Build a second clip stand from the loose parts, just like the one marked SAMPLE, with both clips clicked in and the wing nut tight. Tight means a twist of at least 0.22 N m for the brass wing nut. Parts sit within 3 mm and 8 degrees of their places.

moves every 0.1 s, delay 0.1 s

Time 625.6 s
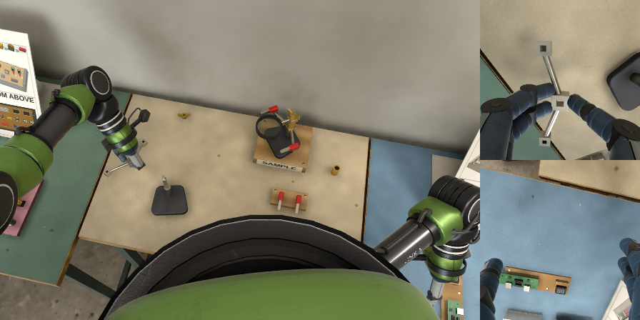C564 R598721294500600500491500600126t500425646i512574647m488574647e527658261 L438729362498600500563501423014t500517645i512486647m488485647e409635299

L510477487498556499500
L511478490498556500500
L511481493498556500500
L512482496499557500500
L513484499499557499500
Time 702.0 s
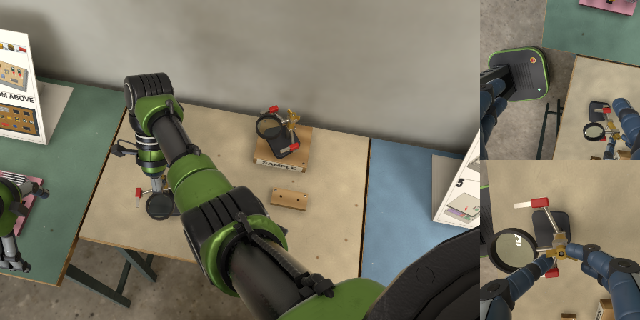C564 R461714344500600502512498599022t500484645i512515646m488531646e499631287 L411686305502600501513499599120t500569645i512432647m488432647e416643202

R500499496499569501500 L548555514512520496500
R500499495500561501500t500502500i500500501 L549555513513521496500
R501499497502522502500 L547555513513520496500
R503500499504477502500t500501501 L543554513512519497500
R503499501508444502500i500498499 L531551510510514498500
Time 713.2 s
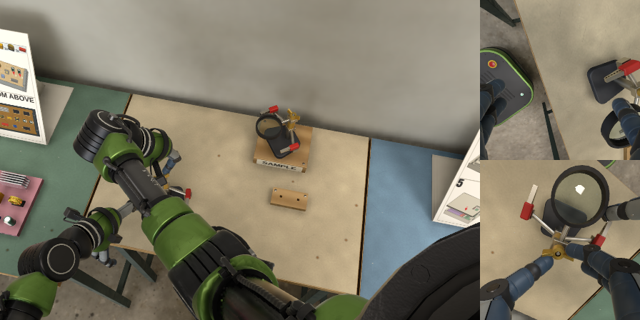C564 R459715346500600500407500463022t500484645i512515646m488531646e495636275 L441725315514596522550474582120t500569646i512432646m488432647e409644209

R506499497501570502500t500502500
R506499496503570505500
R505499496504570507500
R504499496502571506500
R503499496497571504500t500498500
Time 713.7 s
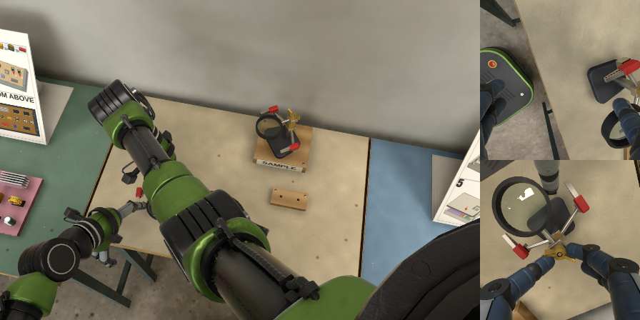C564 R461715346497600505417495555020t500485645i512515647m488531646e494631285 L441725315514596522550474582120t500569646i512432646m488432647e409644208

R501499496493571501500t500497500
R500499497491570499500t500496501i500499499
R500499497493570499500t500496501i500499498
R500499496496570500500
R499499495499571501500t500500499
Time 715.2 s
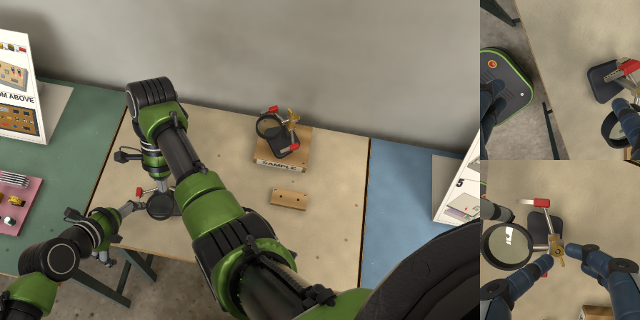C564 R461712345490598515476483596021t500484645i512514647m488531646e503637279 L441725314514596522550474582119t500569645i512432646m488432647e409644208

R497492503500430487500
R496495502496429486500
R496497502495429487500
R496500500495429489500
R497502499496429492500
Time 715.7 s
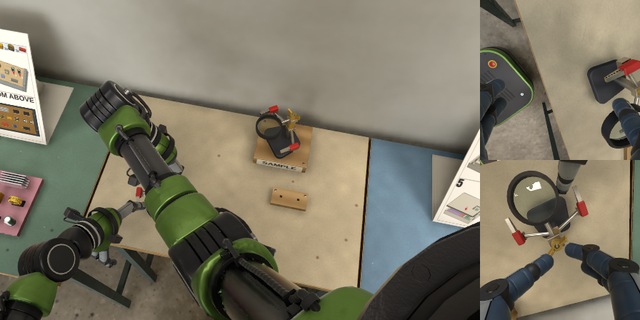C564 R460709346494600506403493523021t500484645i512514647m488531646e496635278 L441725315514596522550474582120t500569645i512432646m488432647e409644208

R498505498498429495500
R498507497499429497500
R499510496501429499500
R499509496501433500500
R500506497501453501500
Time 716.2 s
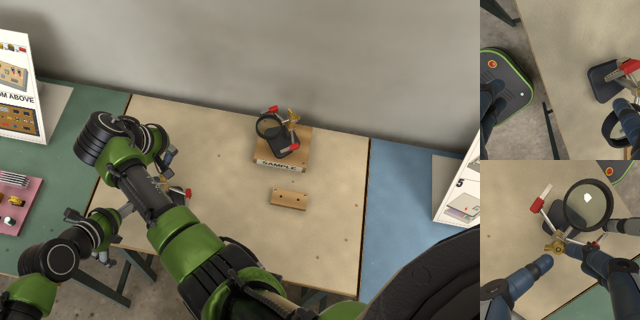C564 R459711345501600499433500425021t500484645i512514647m488531646e501640268 L441725314514596522550474582120t500569645i512432646m488432647e409644208

R500502499
Lt500500501
R499500500501499501500
R500500499
hold
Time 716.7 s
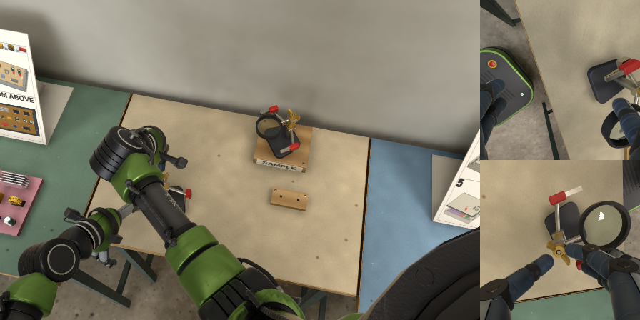C564 R458713345501600500469500405021t500484645i512514647m488531646e506643262 L441725314514596522550474582120t500569646i512432646m488432647e409644208

R501500498500504501500
R501502499500524501500 Lt500500499
R501505501500547500500
R502504503500563500500
R503502503500569499500
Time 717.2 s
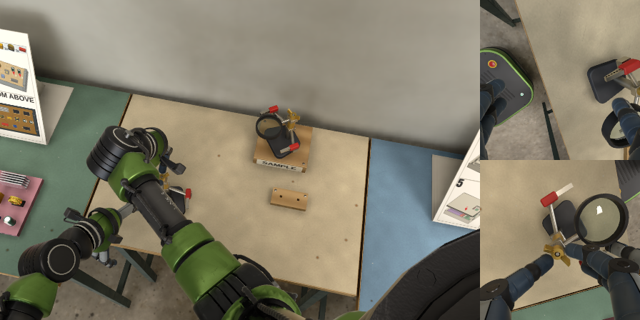C564 R459714345500600500455500411021t500484645i512514647m488531646e503642265 L441725314514596522550474582120t500569646i512432646m488432647e409644208

R504500501500571499500t500500501
R505499500499571499500
R505499499499571499500i500501500
R505498498499570500500t500501501
R505498497499570500500t500501500
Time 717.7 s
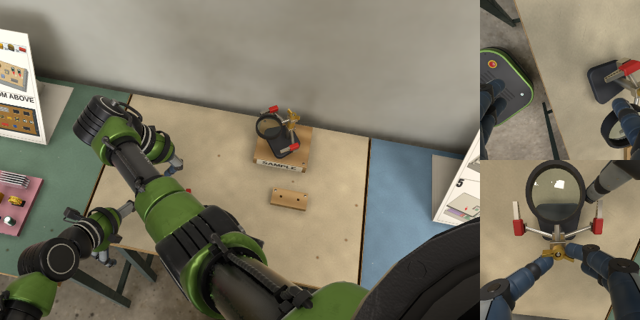C564 R459715346500600500400500506022t500484646i512514647m488531646e492632282 L441725315514596522550474582120t500569645i512432646m488432647e409644208

R505499496499570500500
R504499496499571500500t500501498
R503499496499571500500t500500498 Lt500501500
R502498496500571500500t500499498
R501498495500570500500t500498499
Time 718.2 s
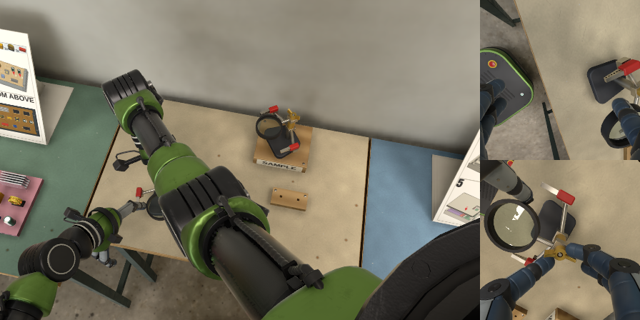C564 R461715345500600500448500585020t500485645i512515647m488531646e494627291 L441725315514596522550474582119t500569645i512432646m488432647e409644208

R500498495500570500500t500498500i500499500
R499499495499570501500t500498502
R499499495500571501500t500499503
R499499496500563502500t500500504i500498500
R500499497501523502500t500502503
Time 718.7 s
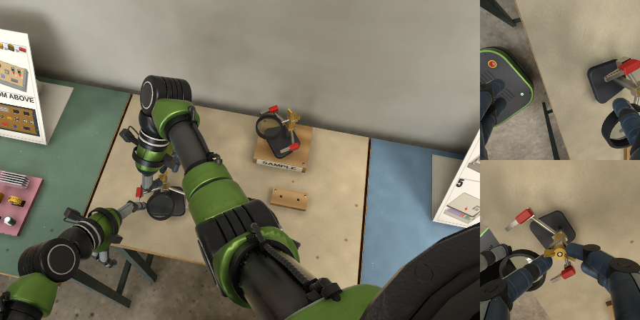C564 R461715344501600500550499587023t500483645i512515647m488531646e505636282 L441725314514596522550474582120t500569645i512432646m488432647e409644208

R502499499502478502500t500504501
R503499501506445501500t500503498i500497498
R502497501509433501500t500501497
R501494501512430500500t500499498i500500499
R501490500513430499500i500502501
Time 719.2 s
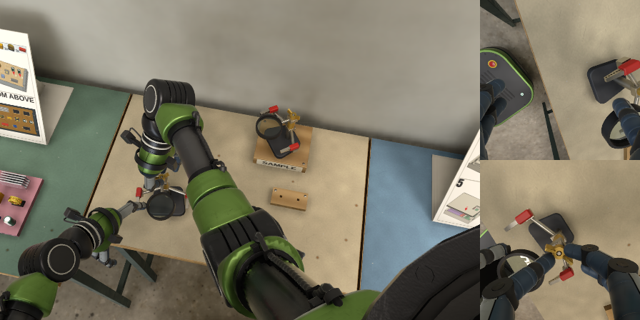C564 R461715344497600506539496592019t500486647i512512646m488531646e505636281 L441725314514596522550474582120t500569645i512432646m488432647e409644208

R500487500512430496500
R500487500510430493500
R499490501505430490500
R497493502500430487500
R496496503496429486500
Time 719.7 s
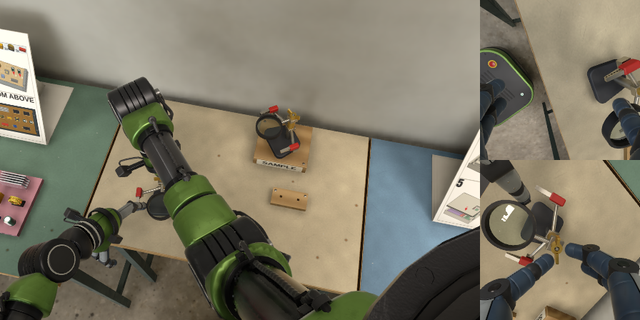C564 R461710345489598515438482576021t500485646i512514647m488531646e500636278 L441725314514596522550474582120t500569645i512432646m488432647e409644208

R496498502495429486500
R496500501495428489500
R497501499496429492500
R498504497498429495500 Lt500499500
R498508497500429498500
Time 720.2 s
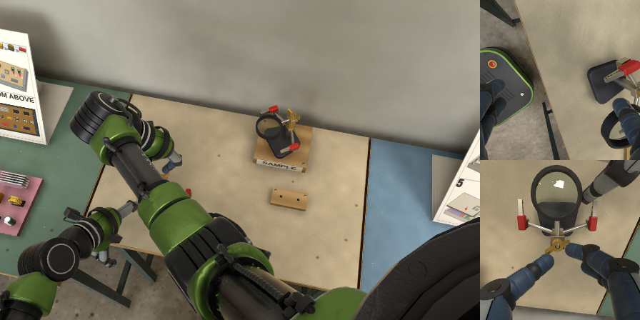C564 R459710346498600502400498491021t500485646i512514647m488531646e495636276 L441725315514596522550474582120t500569645i512432646m488432647e409644208

R499512496500429499500
R499513497501437500500 Lt500501500
R500510498501477501500 Lt500501500
R501506500502523501500
R501502502501556501500
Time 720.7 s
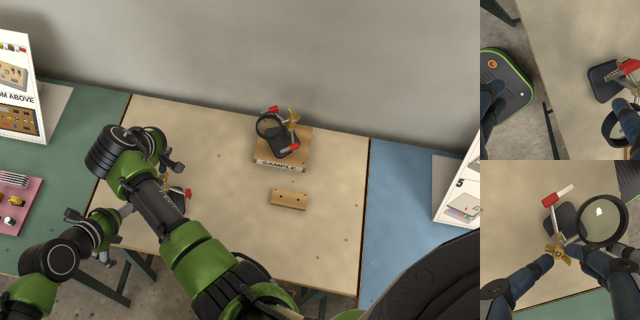C564 R459714345501600499456500410021t500485646i512514647m488531646e504642264 L441725314514596522550474582119t500569646i512432646m488432647e409644208

R501500503501568500500
R503499502500571500500t500500499
R505499500500571499500
R505499499500571500500t500500499i500501500
R505498498499570500500
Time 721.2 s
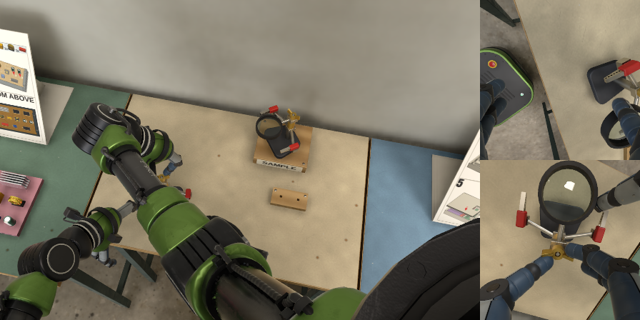C564 R459715346500600500404500473021t500484646i512514647m488531646e494634278 L441725315514596522550474582120t500569646i512432646m488432647e409644208

R505498497499570500500
R505498496499570500500t500501500
R504499496499571500500t500501501
R503499496499571500500t500501502
R502499495499571500500
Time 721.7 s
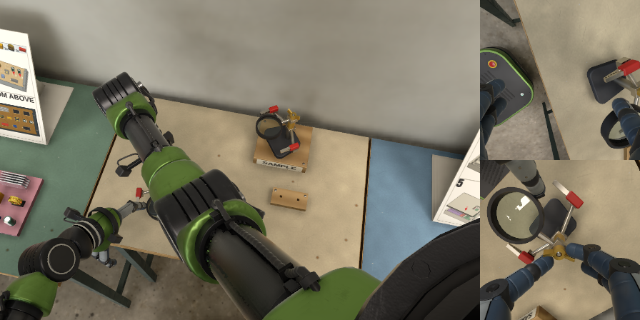C564 R461715346500600501431499572022t500484645i512515647m488531646e492627291 L441725315514596522550474582120t500569646i512432646m488432647e409644208

R501499495499570500500t500500501
R500499495500570501500t500499500i500499500
R499499495500571501500t500498499
R499499495500571501500t500498498i500498500
R499499496500563501500t500498497i500497499
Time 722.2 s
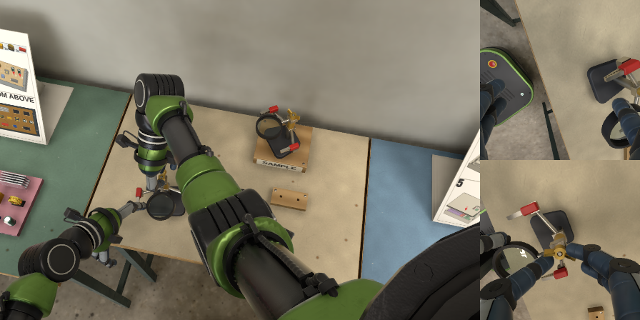C564 R461715344500600501540499592021t500484646i512515647m488531646e503634285 L441725314514596522550474582120t500569646i512432646m488432647e409644208

R500499497500523502500
R501499499502478502500t500500499 Lt500501499
R502498501506444502500t500501501
R502497501510432501500
R502493501513430500500i500501500
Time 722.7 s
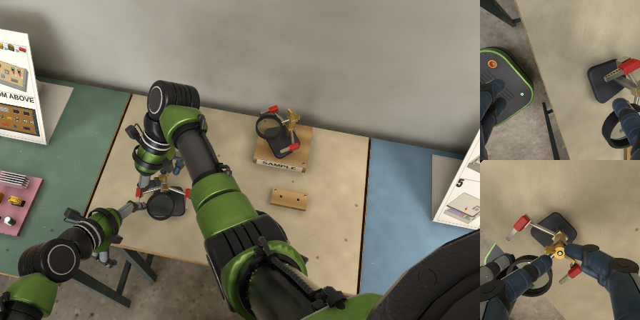C564 R461715344498600503557499582022t500483644i512513646m488531646e506637280 L441725314514596522550474582120t500569645i512432646m488432647e409644208

R502490500514430499500t500501501
R501488500512431496500i500502501
R500488500509431492500 Lt500500501
R498489502505430489500
R497492503500429487500 Lt500499501
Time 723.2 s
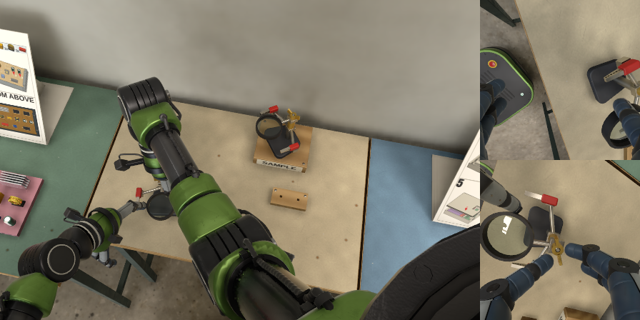C564 R461711345490598515456482588021t500484645i512514647m488531646e502637278 L441725314514596522550474582121t500570645i512432646m488432647e409644208

R496496503496429486500
R496498502495429486500
R496500500495429489500
R497501498496429492500
R498504497498429495500
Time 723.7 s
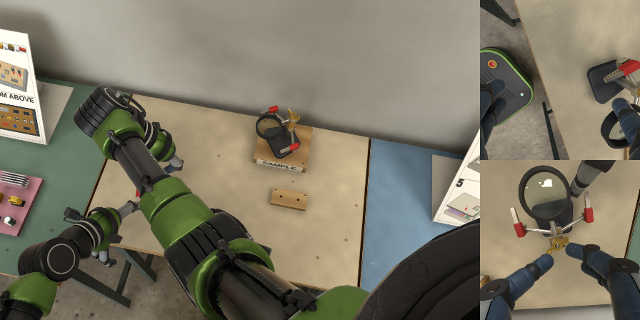C564 R459709346497600503400497502021t500484645i512515647m488531646e495635277 L441725315514596522550474582120t500569646i512432646m488432647e409644208

R498507497500429498500
R499510497500429499500
R499510497501433500500
R499507498502453501500 Lt500500499
R500503498
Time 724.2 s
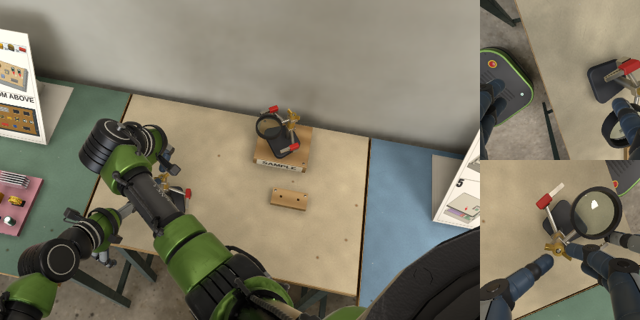C564 R458713345501600499450500413021t500484645i512515647m488531646e503642265 L441725314514596522550474582120t500569646i512432646m488432647e409644208

R500500499501493501500
Lt500501500
hold
R500500499500504501500
R501503499500524501500 L500499499500501500500
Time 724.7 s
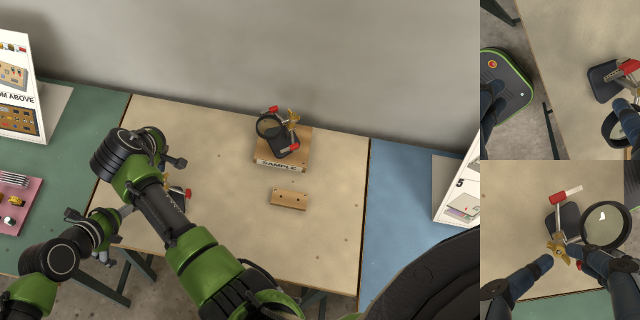C564 R458713345501600500469500405021t500484645i512515647m488531646e506643262 L441725314514596522550474582120t500569645i512432646m488432647e409644208

R501505501500547500500 L499500500
R502504502500564500500 L499500500500502500500
R502501503500569499500 L498500501
R503499501500571499500 L499500500500502500500
R505499500499570499500
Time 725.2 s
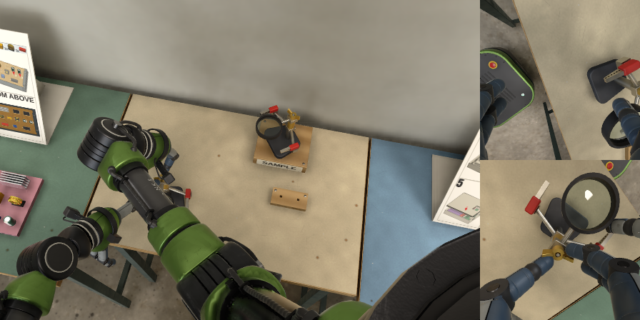C564 R459715346499600500417499444021t500484645i512515647m488531646e498638271 L440725315514596522552474581120t500569645i512432646m488432647e410645209

R506499499500571499500
R506499498499570500500t500501500
R505498497499571500500
R504498496499570500500t500501500
R503499496499570500500
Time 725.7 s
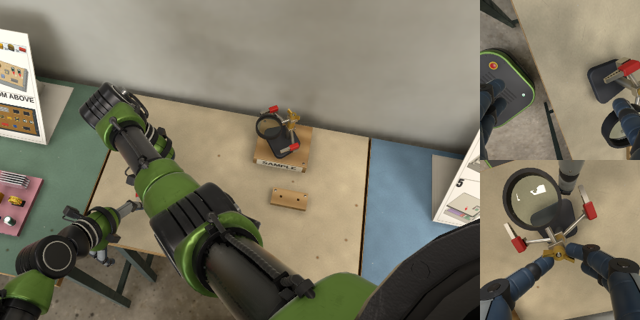C564 R460715346500600500407500537021t500485645i512515647m488531646e491628287 L440726315515596522553474581120t500569645i512432646m488432647e410645209

R503499496499570500500t500499500
R502499495499571500500
R501498495500571500500t500498500
R500499494500571501500t500497500
R500499495500571501500i500500499
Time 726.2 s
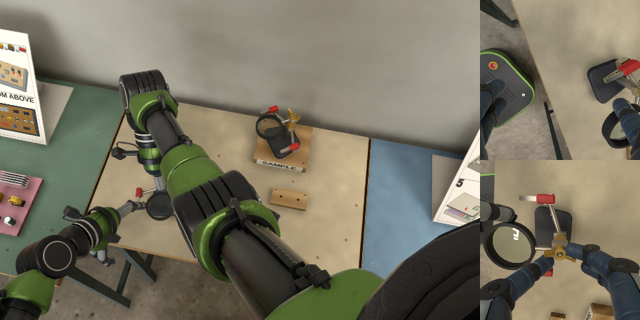C564 R461715345500600500499500600021t500484645i512515647m488531646e498629290 L440726315515596522553474581120t500569645i512432646m488432647e410645209

R499499495500571501500t500498501
R499499496499563501500t500500501i500499499
R500499497500523501500t500502501
R501499500501477501500t500504500
R502498501505444501500i500498500
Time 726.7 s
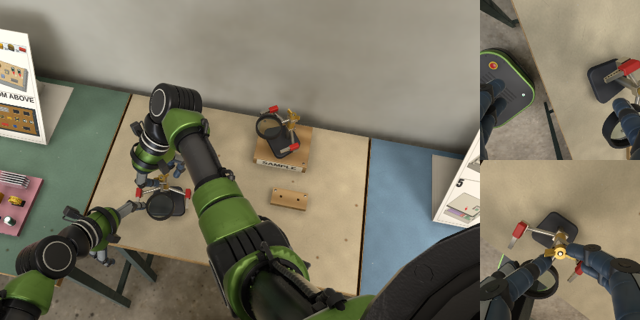C564 R461715343500600500579500562023t500483646i512515646m488531646e507638277 L440725315515596522553474581120t500569645i512432646m488432647e410645209

R502496501508433502500t500501499i500497500
R502493500511430501500i500499500
R502490501513430500500i500501500
R500489500512430497500t500499500
R499489501509430494500
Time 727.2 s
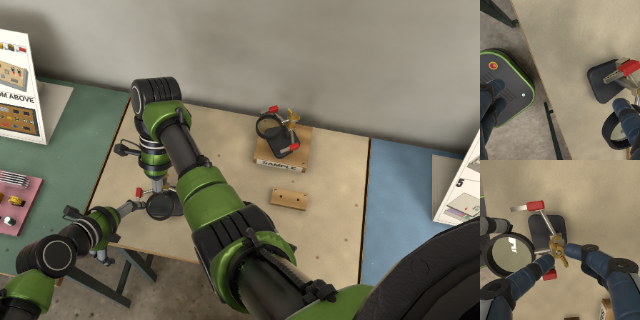C564 R461714345494599509507491599020t500485645i512513646m488531646e502635281 L440726315515597522553474581120t500569645i512432646m488432647e410645209

R498489502504430490500
R497492503500430488500
R496495503496429487500
R496498502494429488500
R496500500495428490500
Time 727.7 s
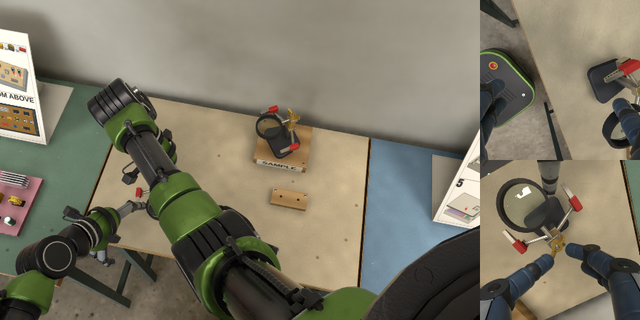C564 R460710346493599508411490544021t500485645i512515646m488531646e496634279 L440726315515596522553474581120t500569645i512432646m488432647e410645209

R497501499497428493500
R498504497499429496500
R499508497500429499500
R499511496501430500500
R499513497501437501500
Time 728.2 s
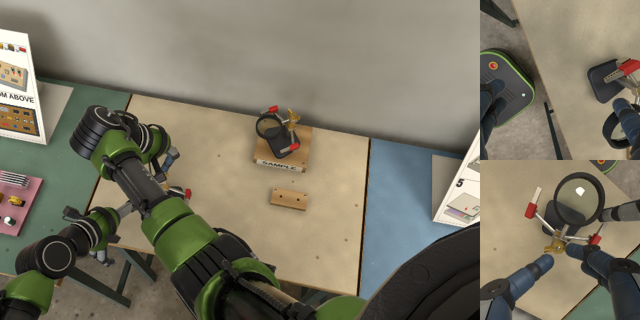C564 R459711346501600499419500441021t500485645i512515646m488531646e498639270 L440725315515596522553474581120t500569645i512432646m488432647e410645209

R499510498501477501500
R500506501501523501500
R501502502501556501500
R502500502501568500500
R503499501500570499500
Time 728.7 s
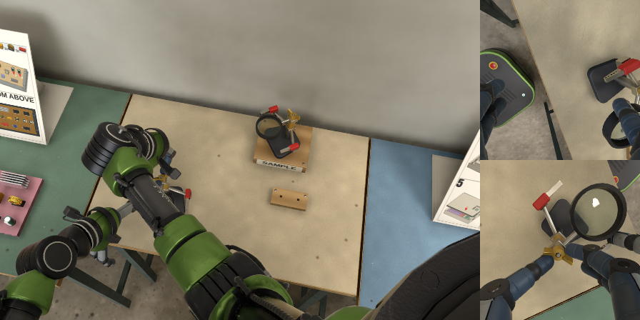C564 R459715345500600499439499421021t500485645i512515646m488531646e500640268 L440725315514596522553474581120t500569645i512432646m488432647e410645209

R505499500500571499500
R505499499500571499500i500500501
R506499498499571500500
R505499497499570500500
R505499496499570500500
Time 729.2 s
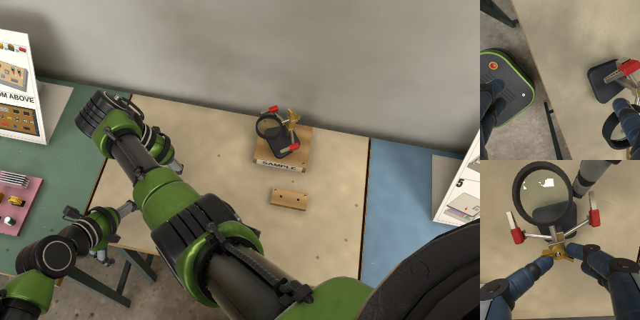C564 R460715346500600500404500527022t500484646i512515647m488531646e491630285 L440726315515596522553474581120t500569645i512432646m488432647e410645209

R504499496499570500500i500500499
R503499496499571500500
R502498495499571500500
R501498495500571500500t500499500
R500499495500571501500t500498500i500499500
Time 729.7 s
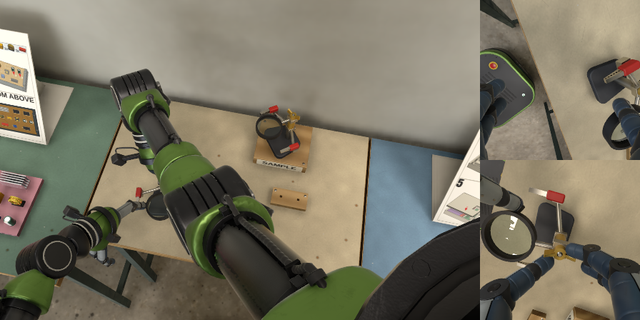C564 R461715345500600500477500597021t500485645i512515646m488531646e495627291 L440726315515596522553474581120t500569645i512432646m488432647e410645209

R499499495500571501500
R499499495500571501500i500498500
R498498496500563501500
R500499497500523501500t500501500
R501499499501477501500
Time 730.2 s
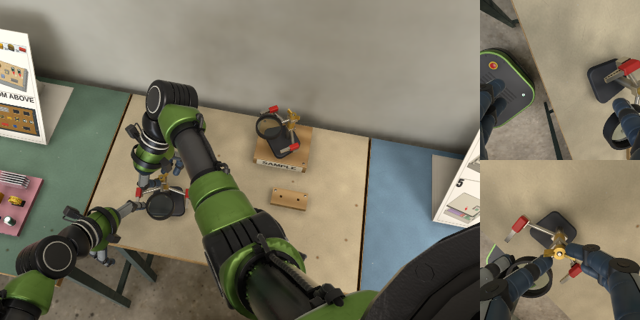C564 R461715344500600500574499567023t500483645i512515647m488531646e507638278 L440725315515596522553474581120t500569645i512432646m488432647e410645209

R503498501504444501500i500500499
R502496501508432502500i500499499 Lt500499500
R502493501511430501500
R501491500513430500500i500501500
R500489500512430497500 Lt500501500
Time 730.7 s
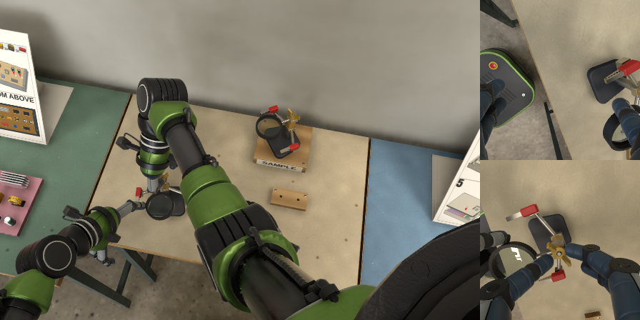C564 R461714345495600508518493598021t500484645i512514646m488531646e503635282 L440726315515596522553474581119t500569645i512432646m488432647e410645209

R500488501509430494500 Lt500501500
R498489502504430490500
R497492502499430487500
R496495502496429487500
R496498502494429488500
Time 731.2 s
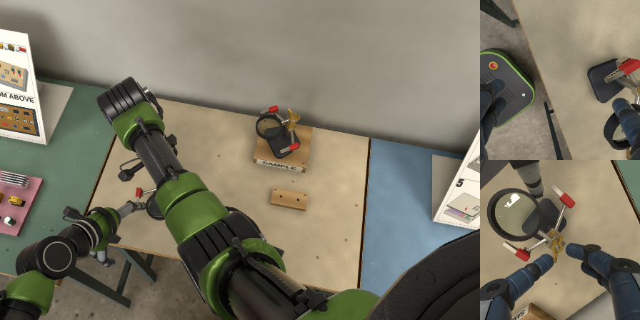C564 R460710345492599511422487562022t500484645i512515646m488531646e498635279 L440725315515596522553474581120t500569645i512432646m488432647e410645209

R497500501495428491500
R497501499497428493500
R498504497499429496500
R498507496500429498500
R499510496501430500500
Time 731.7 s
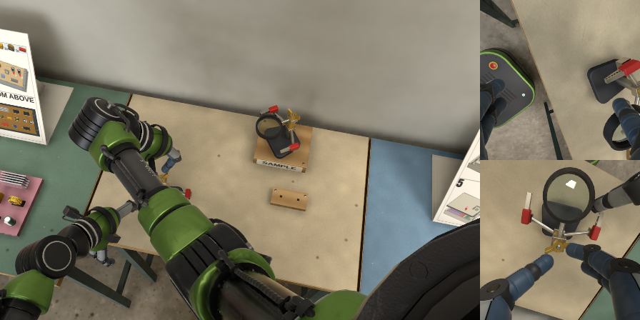C564 R459710346499600499405499470022t500484645i512515646m488531646e496637273 L440726315515596522553474581120t500569645i512432646m488432647e410645209

R499510497501433501500
R499507498502453501500
hold
R500500499
hold
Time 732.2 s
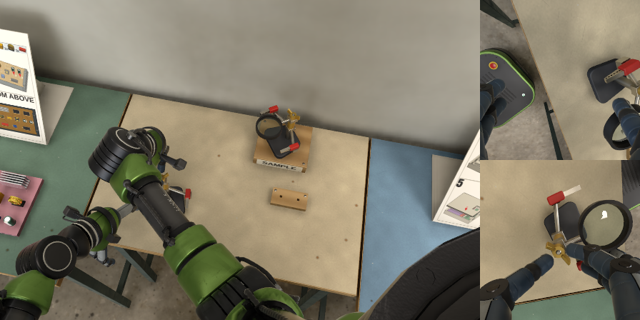C564 R458714345501600500468500405022t500484645i512515646m488531646e505643262 L440725315515596522553474581120t500569645i512432646m488432647e410645209

hold
Rt500503500i500496500
hold
Rt500503500
hold
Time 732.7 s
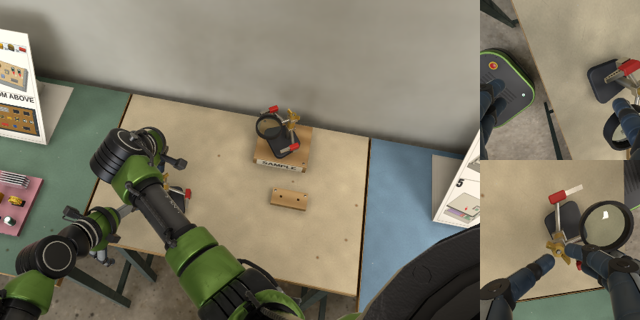C564 R458714345501600500469501405019t500486645i512513646m488531646e506643262 L440726315515596522553474581120t500569645i512432646m488432647e410645209

hold
hold
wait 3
R501502499500509500500
R501504500500521500500
R501504500500536500500
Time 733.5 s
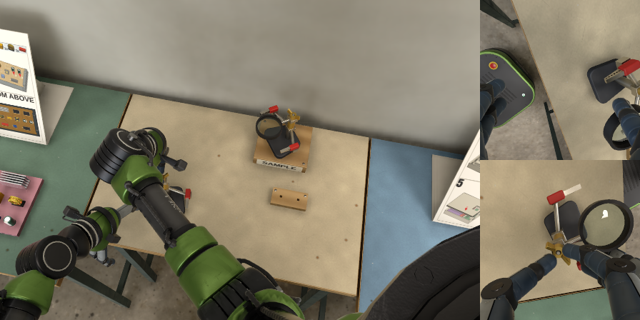C564 R458714345500600500467500406016t500488645i512511646m488531646e506643262 L440726315515596522553474581120t500569645i512432646m488432647e410645209

R501502501500546500500
R502501501500553500500
R503501501500555499500
R504500500499556499500
R504500499499555500500t500500501i500500501
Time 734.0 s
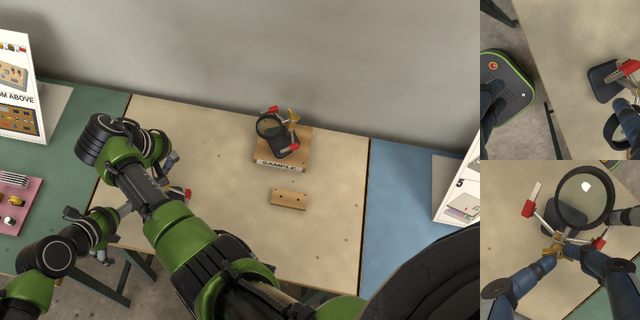C564 R459715346500600501411500455016t500488645i512511646m488531646e497638272 L440726315515596522553474581120t500569645i512432646m488432647e410645209

R504500498499555500500
R504500498499556500500i500500501
R504500497499556500500
R504500497499556500500t500499500
R503500496499556500500
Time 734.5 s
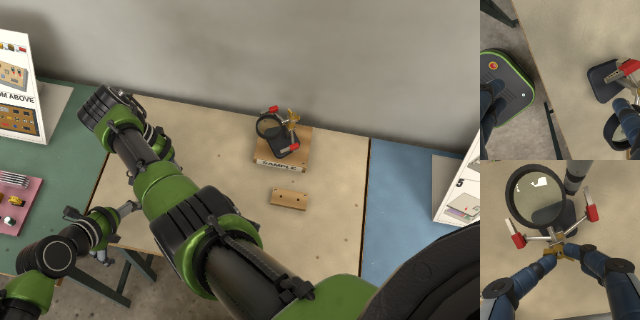C564 R460715346500600500404500529016t500488646i512512647m488531646e491629285 L440726315515596522553474581120t500569645i512432646m488432647e410645209

R503500496499556500500
R503500495500556500500
R502500495500556501500
R501500495500556501500i500498498
R501500496500555501500
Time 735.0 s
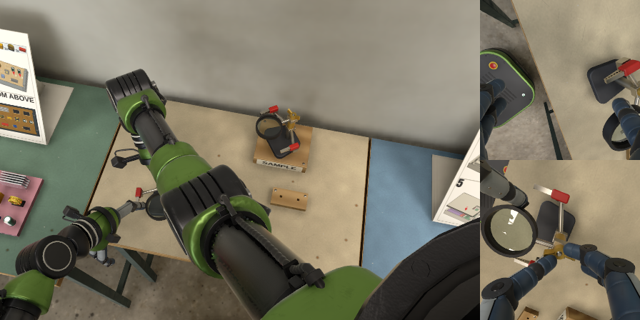C564 R461715345501600500467500594017t500488646i512512648m488531646e494626292 L440726315515596522553474581120t500569646i512432646m488432647e410645209

R500500496500548501500t500499500i500498498
R499500497500540501500i500497498
R499499498500525501500t500498500i500495498
Ri500494498
R499499499501504501500
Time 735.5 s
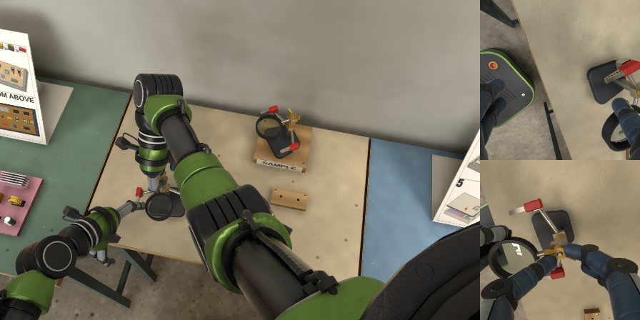C564 R461715344500600499526501597017t500488645i512513646m488531646e501632287 L440725315515596522552474581119t500568646i512432646m488432647e410645209

hold
hold
R498499498501510500500 Lt500502499
R498499497501519500500
R498499496501526500500
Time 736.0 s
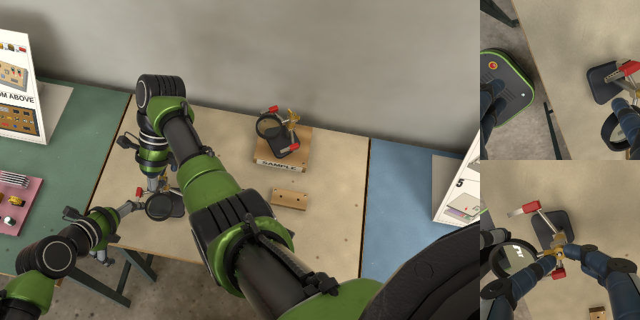C564 R462715344500600499530501595017t500488645i512512646m488531646e502632286 L440725315515596522552474581119t500568646i512432646m488432647e410645209

R498499497501528501500
R498499498501528501500 Lt500503499
R497499498501528501500i500498500
R496499499501528501500 Lt500504499
R497499499501529501500i500496500
